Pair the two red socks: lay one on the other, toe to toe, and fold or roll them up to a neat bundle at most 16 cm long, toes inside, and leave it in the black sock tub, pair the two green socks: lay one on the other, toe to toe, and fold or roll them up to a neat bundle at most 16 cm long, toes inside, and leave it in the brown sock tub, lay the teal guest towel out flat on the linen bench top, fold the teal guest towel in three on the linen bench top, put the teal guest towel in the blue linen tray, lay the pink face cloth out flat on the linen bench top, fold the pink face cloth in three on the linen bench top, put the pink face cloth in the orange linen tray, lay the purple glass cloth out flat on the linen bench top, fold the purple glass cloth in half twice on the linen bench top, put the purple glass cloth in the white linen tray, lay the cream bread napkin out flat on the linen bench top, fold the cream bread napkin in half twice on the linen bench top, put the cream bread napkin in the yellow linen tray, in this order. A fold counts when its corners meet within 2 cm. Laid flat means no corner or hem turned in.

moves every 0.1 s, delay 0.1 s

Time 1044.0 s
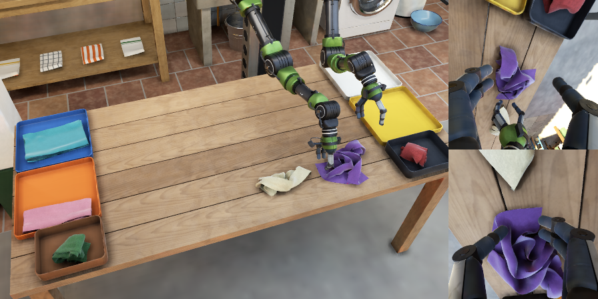C548 R597835536500600498481502598046t500468645i512531647m488531646e551779631 L644802567512593464551463422092t500555645i512446647m488446646e623802675

hold
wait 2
R499505501501500500500
R499510501502500500500
R499515500
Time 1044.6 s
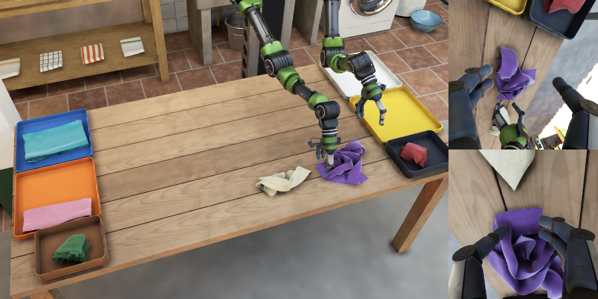C548 R597835536500600498481502598046t500468645i512531647m488531646e551778631 L644802567512593464551463422092t500555645i512446647m488446646e623802675

R500517500 L500499501
R500517500
R500515501500500500500
R500512502
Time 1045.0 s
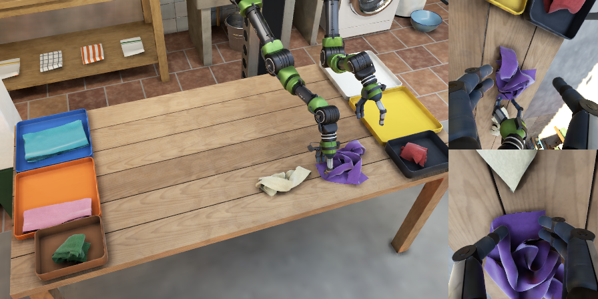C548 R597841536500600500481500598046t500468645i512531647m488531646e552775629 L644802567512593464551463422092t500555645i512446647m488446646e623802675

R499509502
R499505501
R499502501
R499501501e502496497
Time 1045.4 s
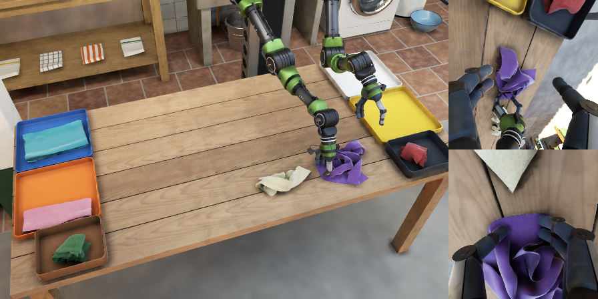C548 R597844536500600500481500598046t500468645i512531647m488531646e553774628 L644802567512593464551463422092t500555645i512446647m488446646e623802675

hold
hold
hold
hold
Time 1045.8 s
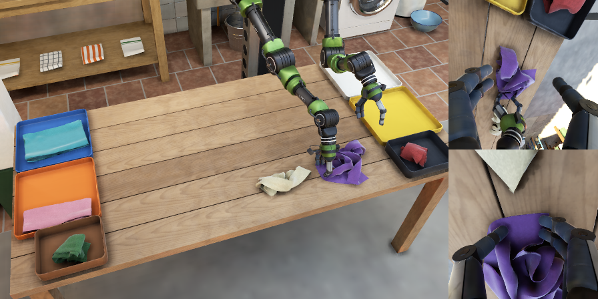C548 R597845535500600500481500598047t500468645i512532647m488531646e553773628 L644802567512593464551463422092t500555645i512446647m488446646e623802675

Rt500504500i500495500m500496500
Rm500495500
Rt500504500i500495500
Rt500504500i500495500m500495500
Rt500504500i500495500m500495500
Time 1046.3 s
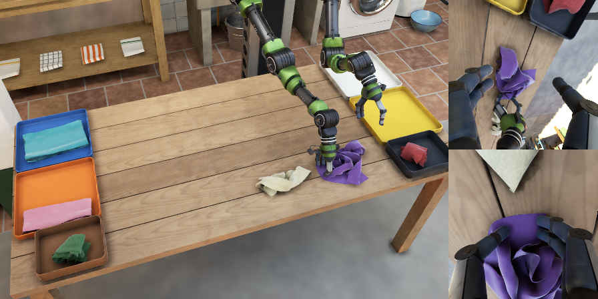C548 R597845535500600500481500598039t500471645i512528647m488527646e553773628 L644802567512593464551463422092t500555645i512446647m488446646e623802675

Rt500504500i500495500
Rt500504500i500495500m500496500
Rt500504500i500495500m500496500
Rt500504500i500495500m500496500
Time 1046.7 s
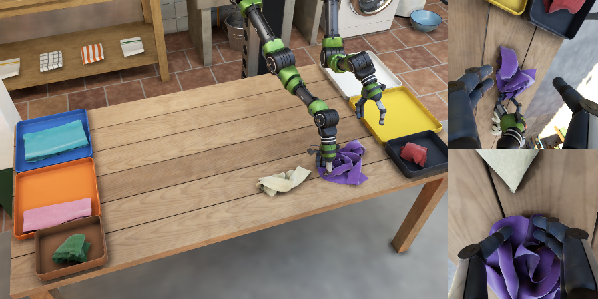C548 R597845535500600500481500598030t500476645i512522646m488522646e553773628 L644802567512593464551463422092t500555645i512446647m488446646e623802675

Rt500504500i500495500m500496500
Rt500504500i500495500m500496500
Rt500504500i500496500m500496500
Rt500504500i500496500m500496500
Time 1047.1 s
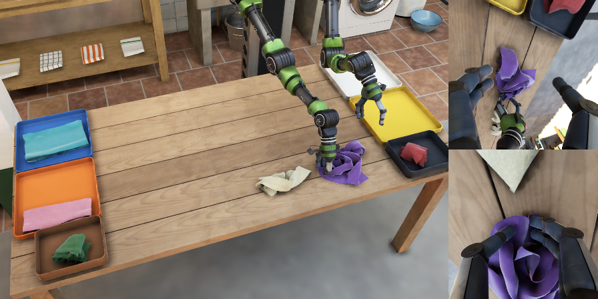C548 R597845535500600500481500598020t500480645i512517646m488518646e553773628 L644802567512593464551463422092t500555645i512446647m488446646e623802675

Rt500504500i500496500m500496500
Rt500504500i500496500m500496500
Rt500504500i500496500m500496500
Rt500504500i500496500m500496500
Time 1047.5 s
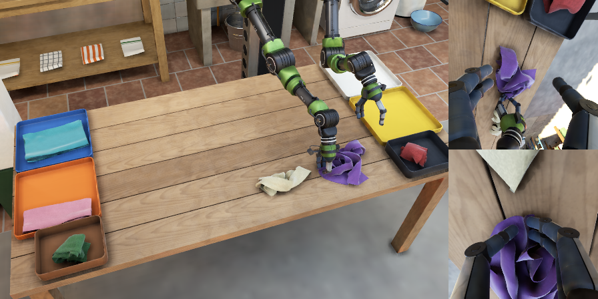C548 R597845535500600500481500598012t500484645i512513646m488514646e553773628 L644802567512593464551463422092t500555645i512446647m488446646e623802675

Rt500504500i500496500m500495500
Rt500504500i500495500m500495500
Rt500504500i500495500m500495500
Rt500504500i500495500m500495500
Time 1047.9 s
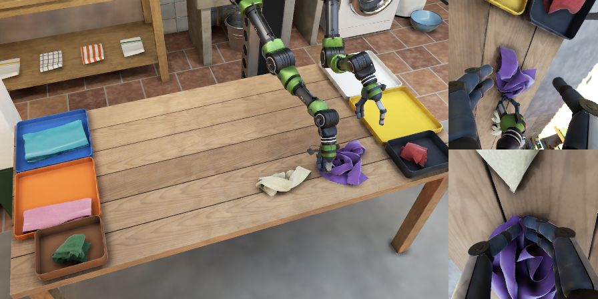C548 R597844535500600500481500598004t500488645i512508647m488510647e553774628 L644802567512593464551463422092t500555645i512446647m488446646e623802675

Rt500504500i500495500m500495500
Rt500505500i500495500m500494500
Rt500506500i500494500m500494500
Rt500501499m500493499
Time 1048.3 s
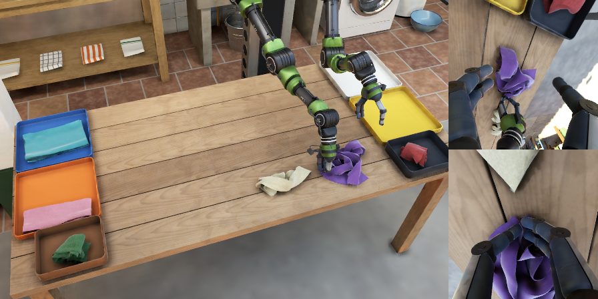C548 R597844535500600500481500598000t500490646i512505648m488507648e553773628 L644802567512593464551463422092t500555645i512446647m488446646e623802675

Rt500506498i500494498m500494498
Rt500511495i500491496m500492496
Rt500513495i500491496m500492496
R498501503
R498500503
R498498503
